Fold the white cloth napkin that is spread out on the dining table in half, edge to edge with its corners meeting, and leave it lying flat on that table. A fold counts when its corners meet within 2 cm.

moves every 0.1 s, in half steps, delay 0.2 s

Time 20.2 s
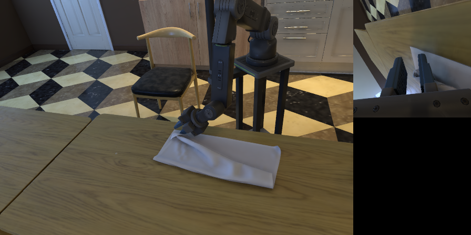C535 R481657449432562539556578473022

R549464460521456494500
R548472458526448494500
R546480457529444495500
R547482456529442495500
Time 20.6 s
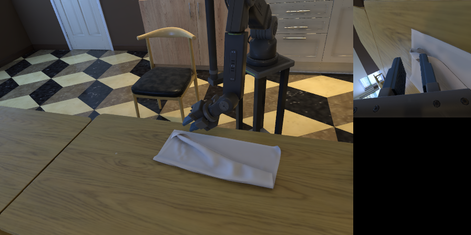C535 R491649441425561527563577502026

R549486455530442496500
R551488454530442498500
R551490454529442499500
R552490456530444501500
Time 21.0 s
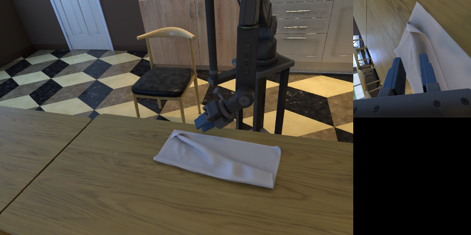C535 R502646431419559507555570545026

R554494455530444503500
R555496454529442504500
R557500454530442505500
R558502455529444508500
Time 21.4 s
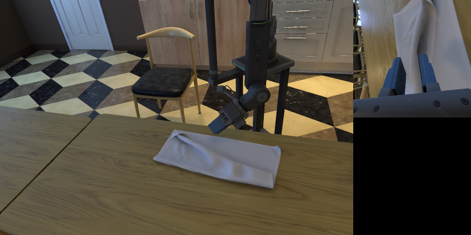C535 R513644422420558485528557577026

R560504454527444509500
R562506454528444511500
R564508454529442513500
R565510456527442513500
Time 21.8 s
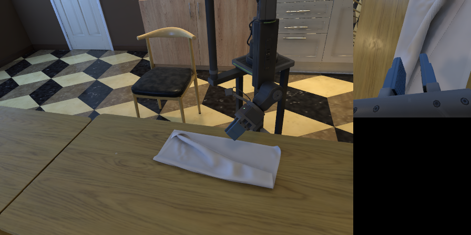C535 R526645412426558466489540591026

R566514458525442514500
R567516460523444515500
R570520461522444518500
R569520463522444518500
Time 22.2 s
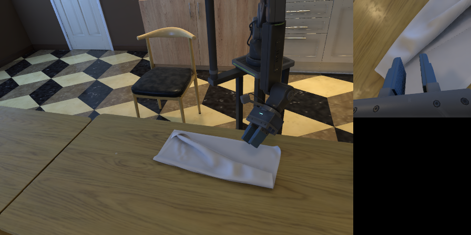C535 R538647404437559450452521585026

R558518469519452515500
R545516478513464512500
R525510487505480506500
hold
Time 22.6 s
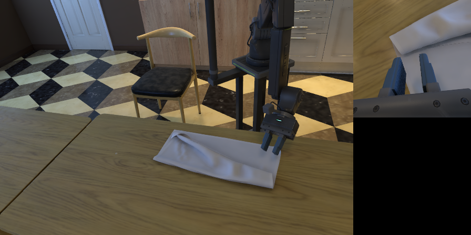C535 R553651396451560437421501562026

hold
hold
R481504507500504500500
R460508513500506500500
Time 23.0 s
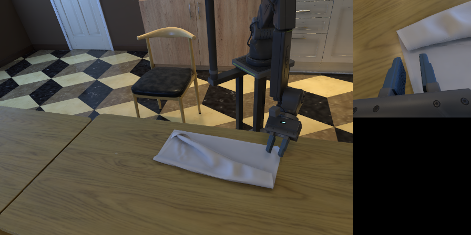C535 R554652396453560436419500559026

R436512521502510499500
R419514527500514500500
R410516529500516500500
R411518529500514500500
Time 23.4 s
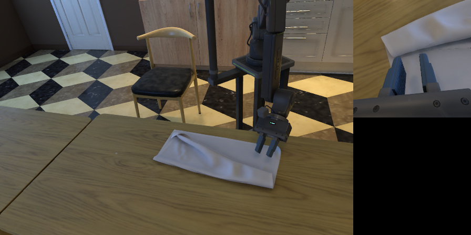C535 R542654400449561439424500565026

R428520513500510500500
R448520499500506500500
R464520487
R475518481
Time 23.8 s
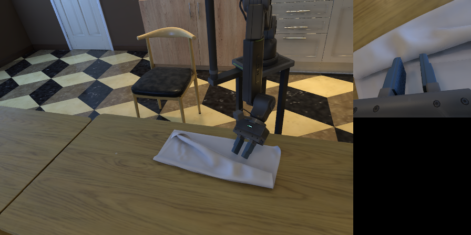C535 R526658403444561443429500570026

R487512487
hold
hold
hold
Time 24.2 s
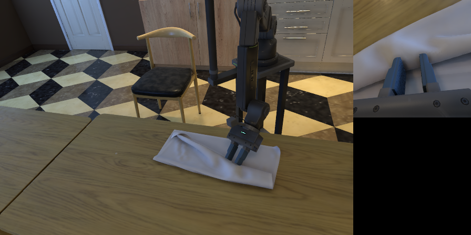C535 R523661400444560443429500570026

hold
hold
R501504502
hold
hold
hold
R500502500
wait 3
R501502502500500500490
R501502502500500500490
R500502500500502500490
hold
hold
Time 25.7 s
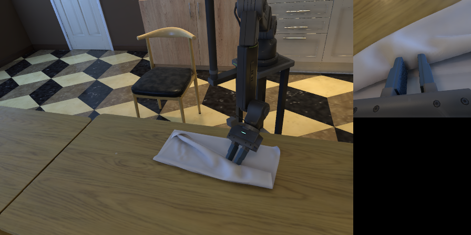C535 R523661401444560444429500571016

hold
R503502501500498500493
hold
hold
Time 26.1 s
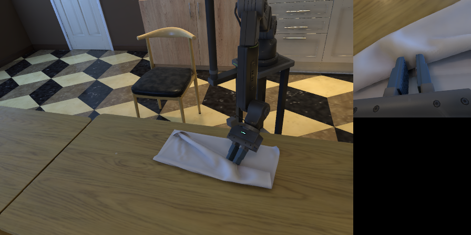C535 R523661400444560443429500571016

hold
hold
hold
R500502500502500499495
hold
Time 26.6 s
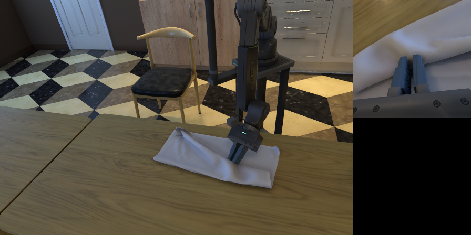C535 R523661401444560443429500570008

hold
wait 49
R503498501
R504492503
R504486504
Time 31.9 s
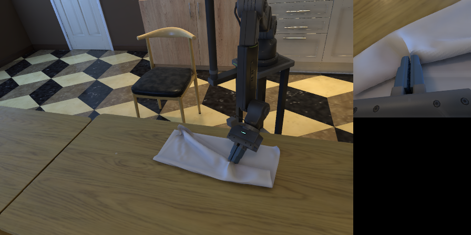C535 R523661401444561444429500570002

R505484506
R507486505
R504494503
hold
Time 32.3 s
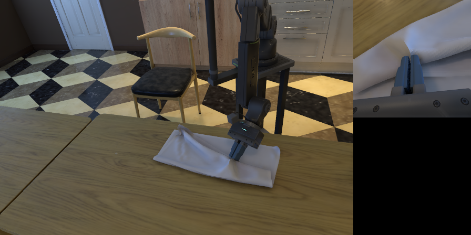C535 R524658402444561444429500570002

hold
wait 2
R509498513
R519496529
R522496536
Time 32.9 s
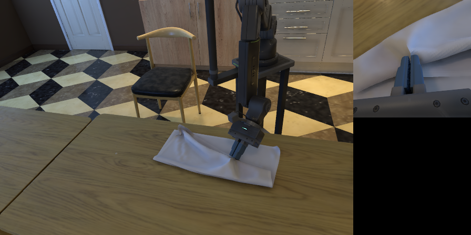C535 R524658402444561444429500570002

R520498535
R511500521
R504500507
hold
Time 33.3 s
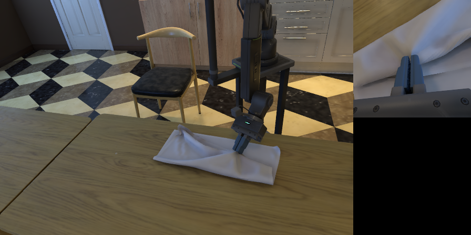C535 R529657409444561444429500570002

hold
R500500500
R500500500500500500524
hold
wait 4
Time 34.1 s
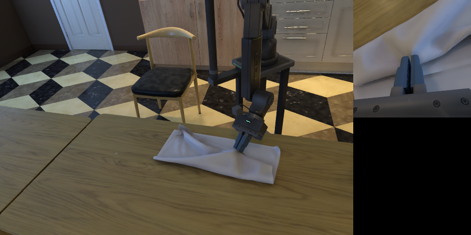C535 R529657409444561444429500570011

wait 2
R500500500500500500519
R501500502
R502500504500500500534
R504500504
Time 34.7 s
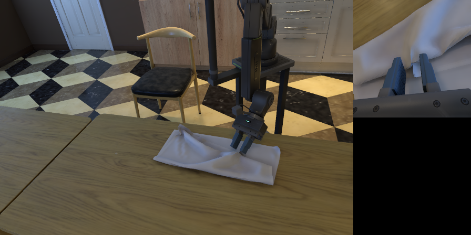C535 R529657410444561444429500570026

R511498508
R522494513
R539494507
R559498488498496501500
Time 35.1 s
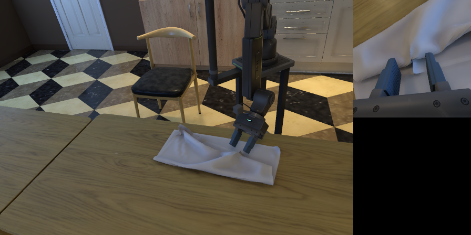C535 R531656411444561444429500570051

R565502479498494501500
R556504479500494500500
R535502485
R516500492
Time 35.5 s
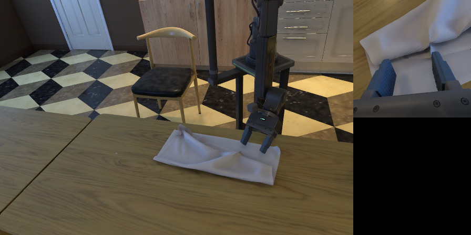C535 R543656408446560441427500568060

R504500498
hold
hold
R500500500
R499502498500500500493
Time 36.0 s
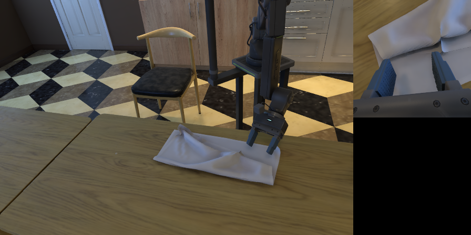C535 R545656407446560441426500568060

R499508485498496501500
R496514469496494504490
R488514459496496504500
R484510454
R482504451500498500500
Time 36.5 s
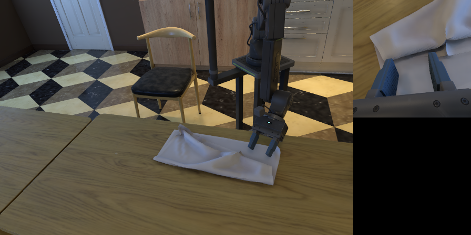C535 R544658403446558439425500566050

R479500450
R479500453
R479500453
R480500452
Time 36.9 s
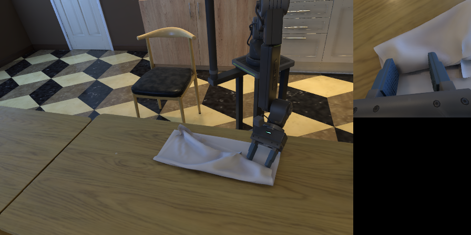C535 R540659393447558438424500565050

R480498452
R481500458
R485500465
R490500480
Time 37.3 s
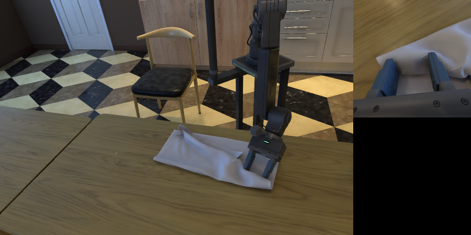C535 R536659382447558438424500565050

R496498493
hold
hold
hold
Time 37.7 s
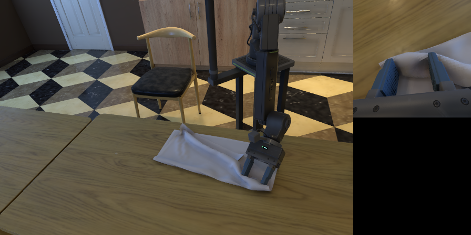C535 R534659379447558438424500565050

hold
R506492513498500501490
R515484526500502500490
R526478534500516500490
R536476536499534498500
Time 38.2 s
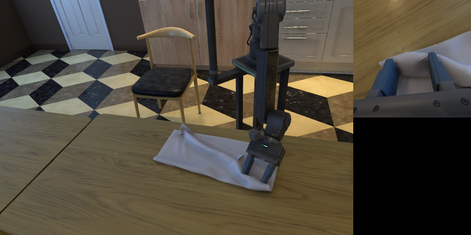C535 R536657381447558438424500565050

R541480533501548497484
R544486530504558498500
R546488530504562498500
R548490530502560499500
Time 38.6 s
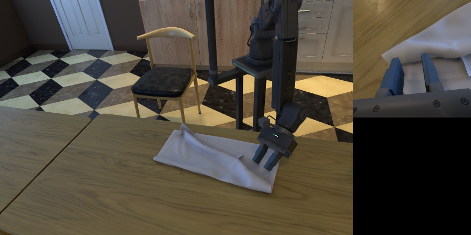C535 R544653388431559458448501586026

R541492524501550497500
R531494518501538497500
R519496511502520499500
hold
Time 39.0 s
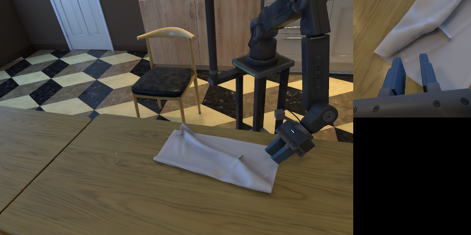C535 R552651393422560486482501598026

hold
hold
R489506496499492503500
R478512491498480505500
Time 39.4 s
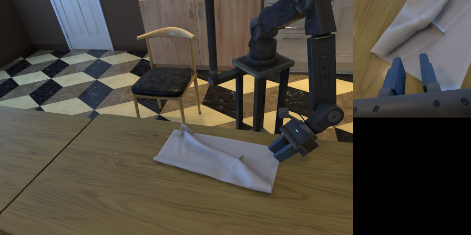C535 R553651394421560488485500599026

R465518488497468508500
R459522485496460509500
R462524486497466508500
R470524488498476505500
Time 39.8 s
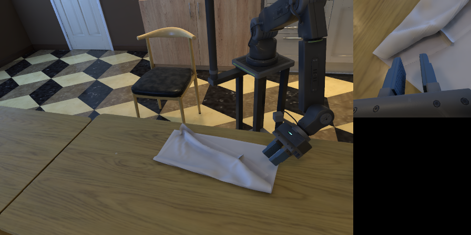C535 R547655392422556471465500594026

R475524490499486503500
R480520492
R490512494
hold
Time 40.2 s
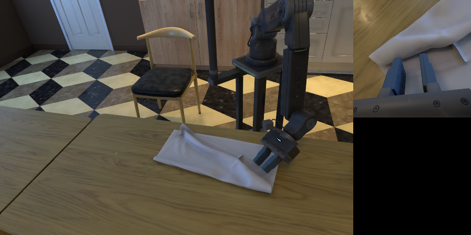C535 R541659389425553461454500589026

hold
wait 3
R500502500
hold
R500502500
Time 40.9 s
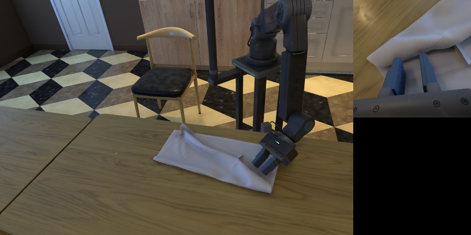C535 R541660389425554461454500589026

R500502500
R500504500
R500504500
hold
hold
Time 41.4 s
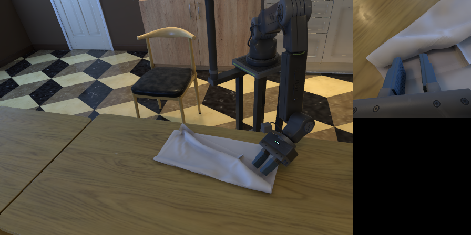C535 R541660389425553461454500589026

R500504500500498500490
R500504500500498500490
R498504501500500500490
hold
hold
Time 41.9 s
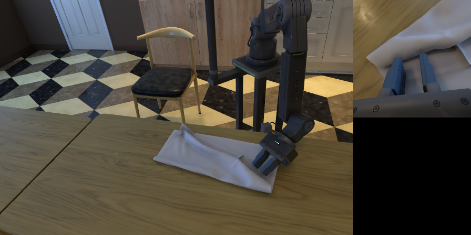C535 R541660389425553460454500589025

hold
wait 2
R501504502502500499494
hold
hold
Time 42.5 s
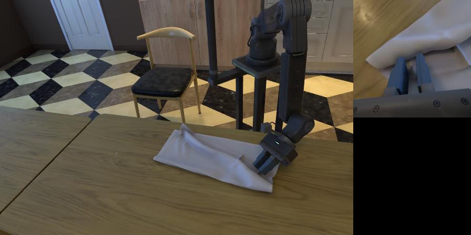C535 R541660389425553461454500589013

hold
R501504502500500500495
R501504502500500500495
hold
R499504503502500499495
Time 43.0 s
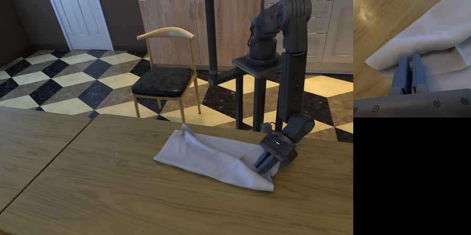C535 R541660389425553460454500589002

hold
hold
hold
hold
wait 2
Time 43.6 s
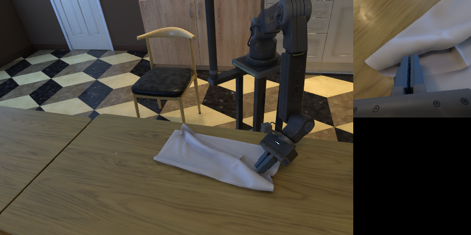C535 R541660389425553461453500588002

hold
R501502502
R501498502
R502494504
R504488503
R508484503
R506486504
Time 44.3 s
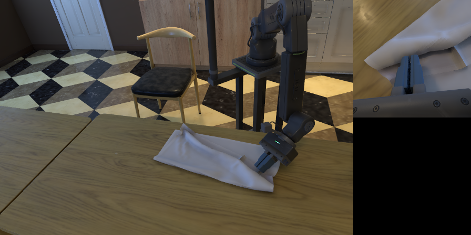C535 R541660390425553461453500589002

R504494503
hold
hold
hold
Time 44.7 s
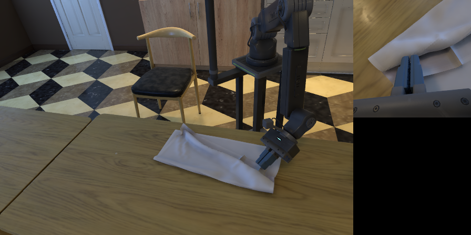C535 R542657390425553461454500589002

R504484503499494498500
R506468508501488497500
R508462512503486496500
R508466512503486496500
R505478506
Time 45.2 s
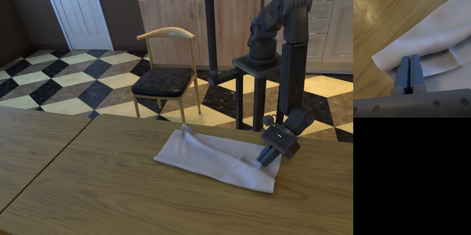C535 R543653391428554457449500586002

hold
hold
hold
hold
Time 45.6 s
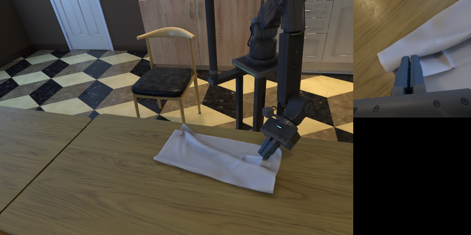C535 R544649392431556454445500583002

R500488500501496497500
R499474498501492497500
R499456498502488499500
R499446498502486499500
R498440496501484497500
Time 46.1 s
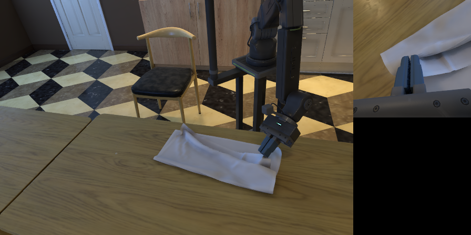C535 R544644392434557451440500580002

R500440496501484497500
R501450497502488499500
R499466498502492499500
R500482500
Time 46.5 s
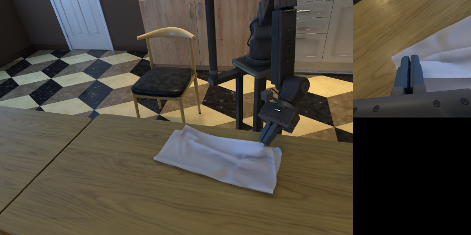C535 R544632391440558445432500573002

R500494500
hold
hold
hold
hold
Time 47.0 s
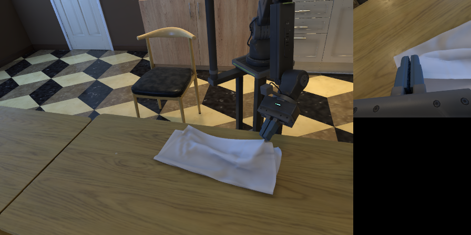C535 R544630391441559444431500572002

R500500500500498500500
R504504504
R512510514501496497500
R521520525501492497500
R530530534502488499500
R533540539502486499500
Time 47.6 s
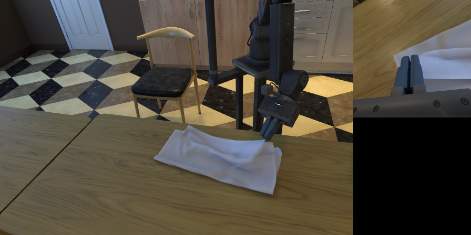C535 R546631393443559443429500571002

R533546539502486499500
R529550537500486500500
R528554533500486500500
R524556530499488498500
